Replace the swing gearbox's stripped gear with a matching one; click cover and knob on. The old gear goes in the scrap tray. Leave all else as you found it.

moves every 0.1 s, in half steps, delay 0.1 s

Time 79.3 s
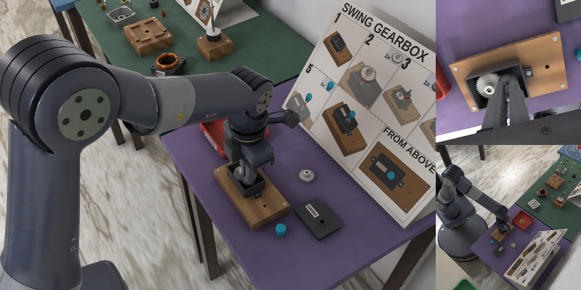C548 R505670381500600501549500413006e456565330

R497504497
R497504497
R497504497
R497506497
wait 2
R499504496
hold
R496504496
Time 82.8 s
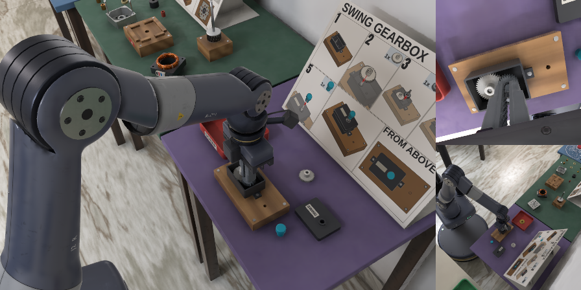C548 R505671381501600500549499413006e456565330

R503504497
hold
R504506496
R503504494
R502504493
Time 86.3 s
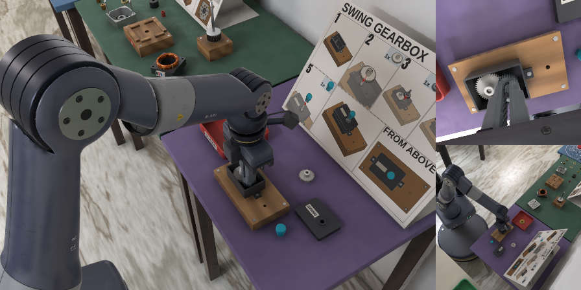C548 R505671381501600500550500414006e456565330

R500506497500504503500
R500506497501508501500
R500504500500504500500
R500504497499496499500
R502504496500492500500
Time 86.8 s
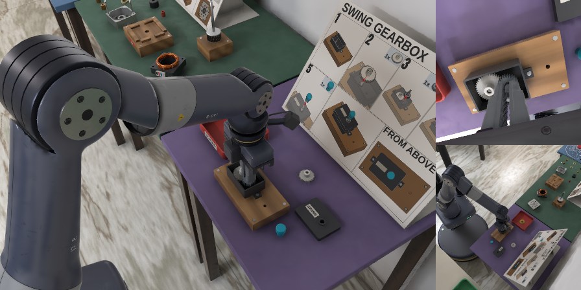C548 R505671381501600500549500413006e456565330

R500506497
R500506497500502500500
R502504496499508499500
R500504494
R499504496499498501500
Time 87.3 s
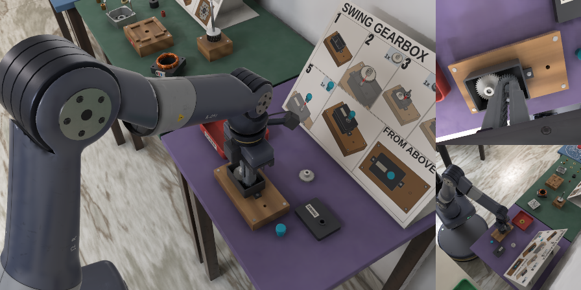C548 R505671381501600501548500412006e456565330

R499506496499494501500
R497506494
R496504496
R497504497499504501500
R497506497499506501500
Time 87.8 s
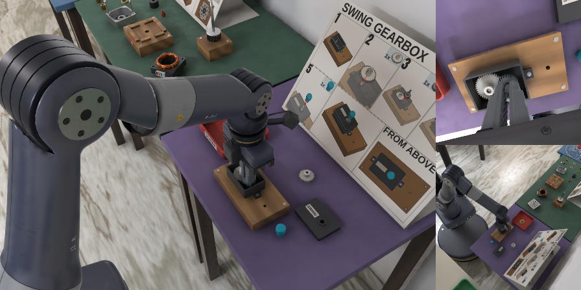C548 R505671381501600501549500413006e456565330

R496506498499502501500
R497504500499496501500
R499504499499494501500
R499506499
R500506500501504501500
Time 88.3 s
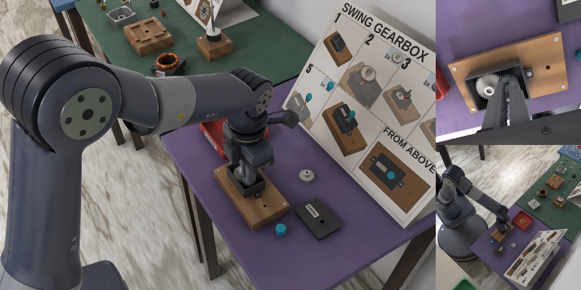C548 R505671381501600500551500414006e456565330

R501504499501508501500
R503504497500504500500
R502506496500496500500
R502506496500492500500
R500504494
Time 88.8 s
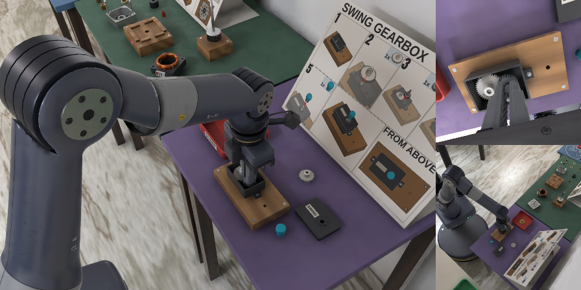C548 R505671381500600501551501414006e457565330

R500504494499504499500
R500506492499508499500
R499506493
R497504491497498500500
R497504491497492500500
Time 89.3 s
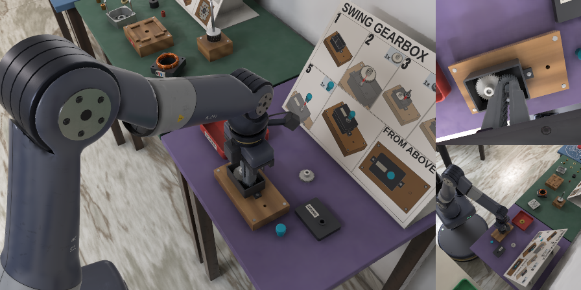C548 R505671381501600501549501413006e456565330

R496506493
R496506493499502501500
R496506493497508503500
R495506494
R493504496497500500500
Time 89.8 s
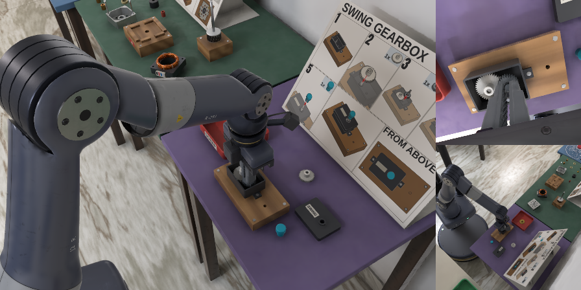C548 R505671381501600501548501412006e456564330

R494506497499494501500
R494506497497494503500
R494506500
R494506500500504503500
R496504501500508503500
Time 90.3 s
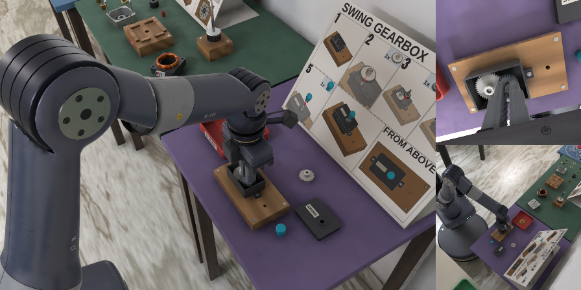C548 R505671381501600500549500413006e456565330

R497504500500502503500
R500506500500494503500
R500506500501492501500
R501504501500498500500
R503504500500504500500
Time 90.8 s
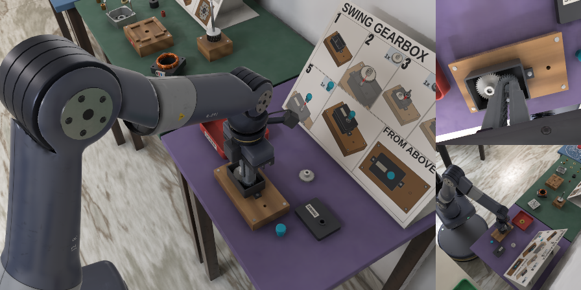C548 R505671381500600500551499414006e456565330

R503504500501508501500
R503506497503504500500
R503504497501496499500
R504504496500492497500
R503504494
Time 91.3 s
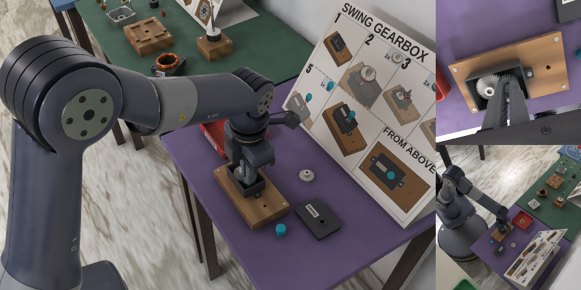C548 R505671381500600500551500414006e457565330

R503506494499504499500
R500504494499508499500
hold
R500506494500498500500
R500506494500494500500
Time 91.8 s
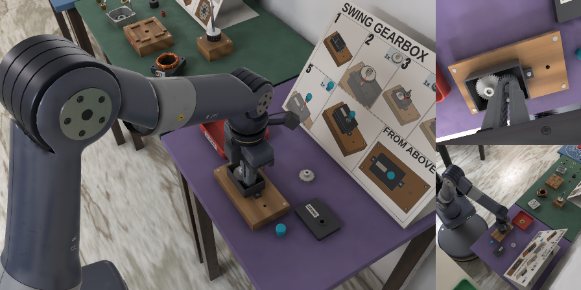C548 R505671381500600501549501413006e456565330

hold
R500504497497500500500
R499504496497506500500
hold
R499506496
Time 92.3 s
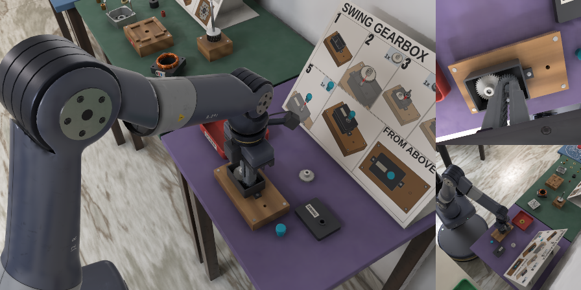C548 R505671381501600501548501412006e456565330

R499506496499494501500
R500504497499492501500
R499504496499498501500
R499506496499506499500
R500506497499508499500
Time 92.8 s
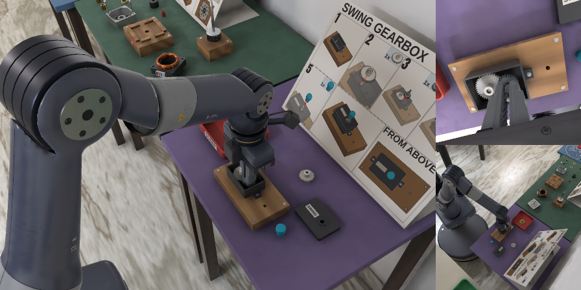C548 R505671381501600501549500413006e456565330

R500504497499502501500
R500504497499496501500
R500506494500494500500
hold
R500504497500502500500
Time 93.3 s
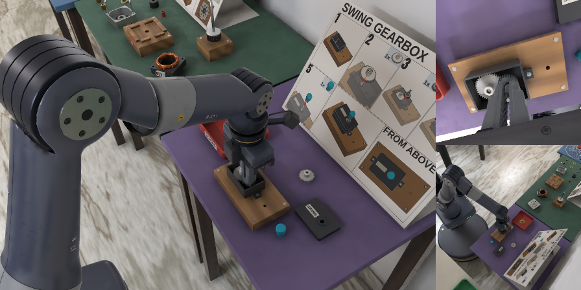C548 R505671381500600501551501414006e456565330

R499504496497508500500
hold
R499506496500498500500
R499506496500492500500
hold
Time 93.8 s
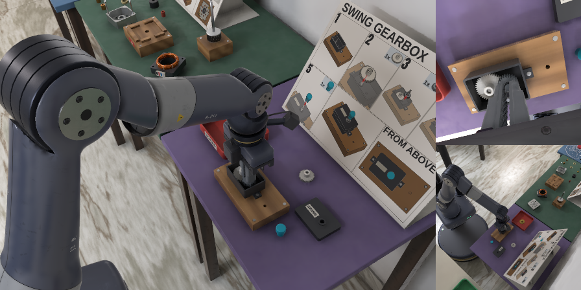C548 R505671381501600501550500413006e456565330

R497504497499502501500
R497504497499506501500
R499504499499506501500
R499506499499500501500
R497506500500494500500
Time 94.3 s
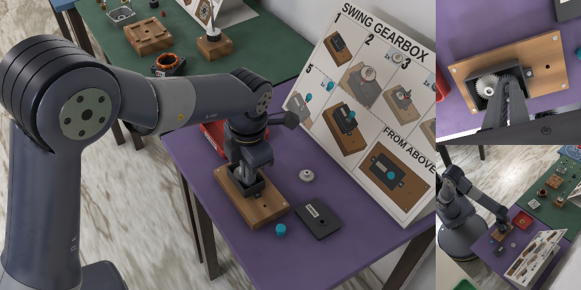C548 R505671381500600500548500413006e456565330

R500504500500494500500
hold
R501506499501506501500
R503504497500508500500
R502504496500502500500
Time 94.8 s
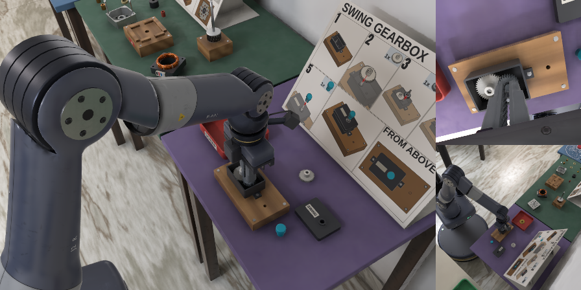C548 R505671381500600500548500412006e457565330

R500506497500494500500
R500506494500492500500
R500504494499498499500
R499504493499504499500
R497506494499508501500
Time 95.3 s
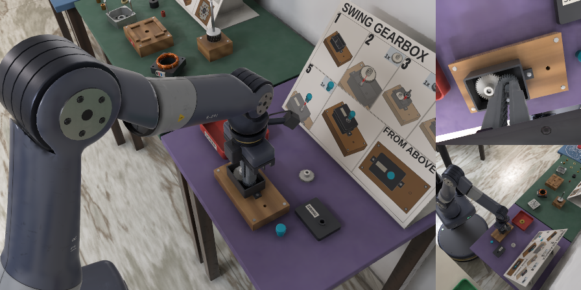C548 R505671381501600501550500413006e456565330

R496506493499504501500
R497504494497496500500
R496504496497492500500
R496506496499496501500
R496506496499504501500
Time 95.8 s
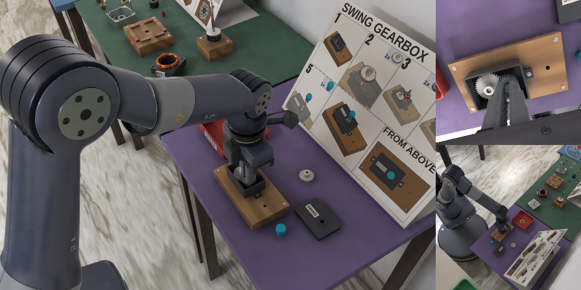C548 R505671381501600501551500414006e456565330

R494506497499508501500
hold
hold
R494502497498498504500
R494502497498496504515
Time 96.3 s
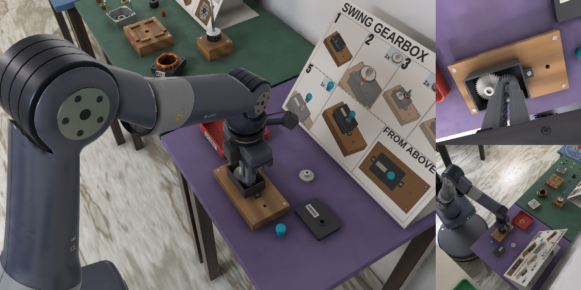C548 R505671381501600500548500413006e456565330

R494500497500496503513
hold
hold
R500500497
hold
hold
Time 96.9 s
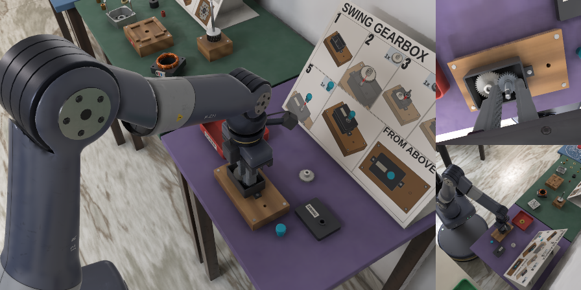C548 R504671381500600500550500413019e456565330

hold
R500488500
R500478500500500500517
R503468500
R503462500500502500519
R501464499
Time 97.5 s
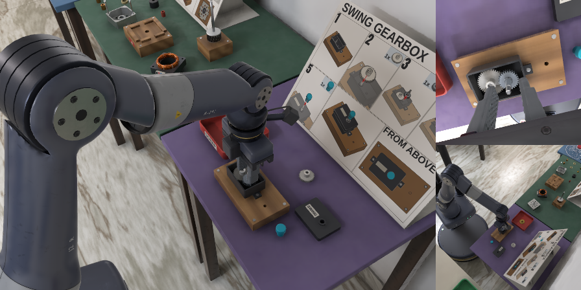C548 R505666381500600500550500413039e454563328

R501472499
R500486497
hold
hold
hold
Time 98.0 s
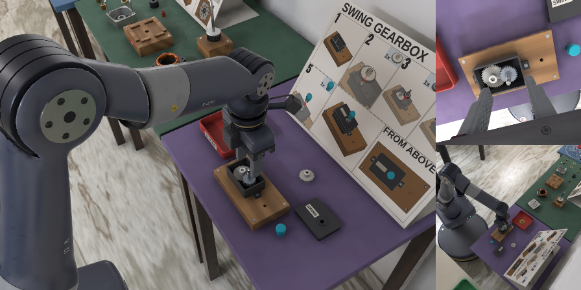C548 R505661381500600500549500413044e453563327

R504500496
R510500493500500500504
R517500489
R526500484500500500509
R533500480
R539500477500500500511
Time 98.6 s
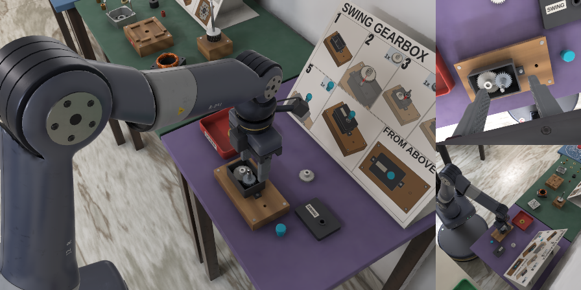C548 R510662379500600500549500413057e456564327

R543502473
R549502468499500499514
R555500465
R556502466501500499516
R558504465
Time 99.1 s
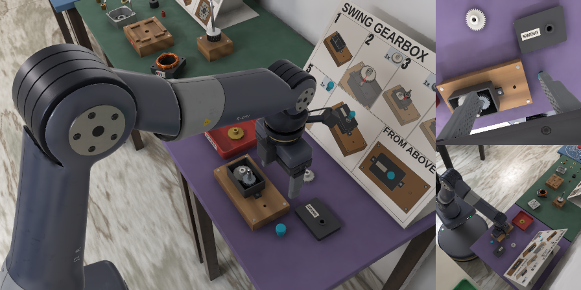C548 R522662372500600499549499413080e462566326

R559506464500500500507
R556518466
R547534475
R533546483
R520552489
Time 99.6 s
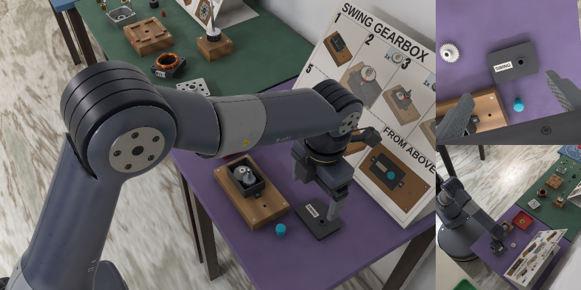C548 R538668363499600500549500413096e474572325

R507552493
R500546497
R497538497
R497530497
R496520498
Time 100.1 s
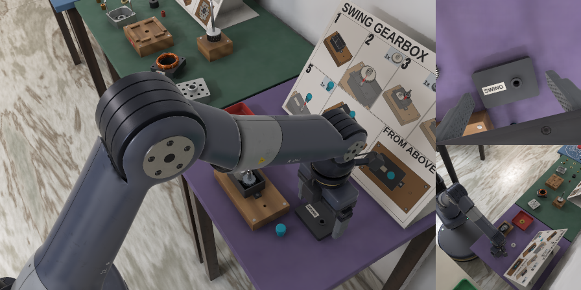C548 R540681362500600500549500413096e478577327

R497512500
R497506500
hold
hold
hold
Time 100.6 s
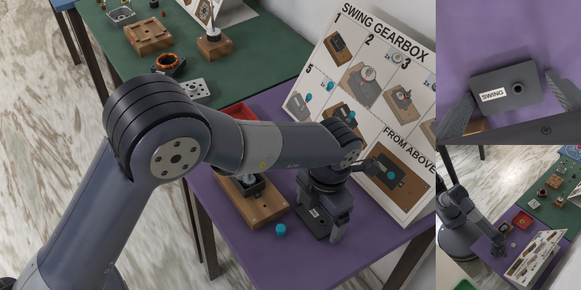C548 R539684362500600500549500413096e479577328

R500498500500500500496
R500500500
R500502500500498500496
R500502503
hold
hold
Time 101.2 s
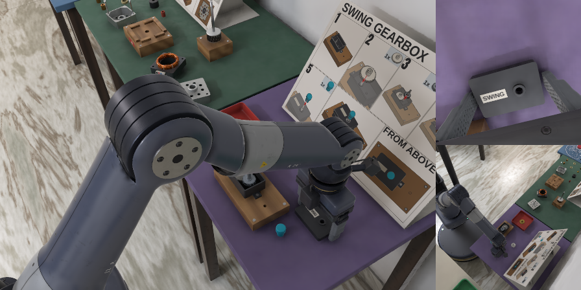C548 R540685363500600500550500413088e479578328

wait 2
R499500499501500499460
R499500499501500499460
R500498497500500500460
R500498497500500500490
R499498499500500500490
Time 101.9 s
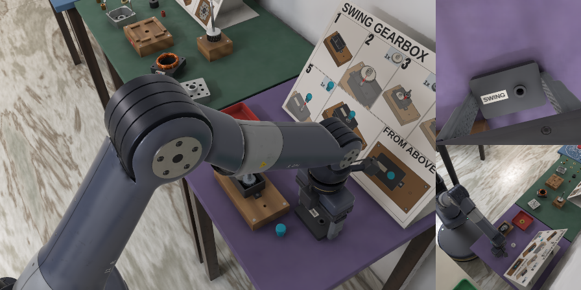C548 R540685363500600500550500413081e479578328

R499498499500500500490
hold
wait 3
R499494499
R500488500
R500482500
